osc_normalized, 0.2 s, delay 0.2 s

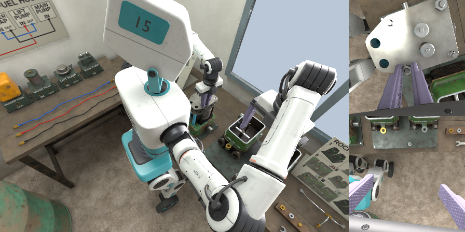R 247 -365 536, 0 0 -100, 0 -100 0, 128. L 333 -8 288, 0 0 -100, 100 -1 0, 16. Base. Camera -118 -462 1036, 29 51 -81, 87 -49 1

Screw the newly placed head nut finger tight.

[0.000, 0.000, 0.000, 0.000, 0.000, 0.000, -1.00, 0.000, 0.000, 0.000, 0.008, 0.011, -0.644, 1.00, 0.000, 0.000, 0.000]
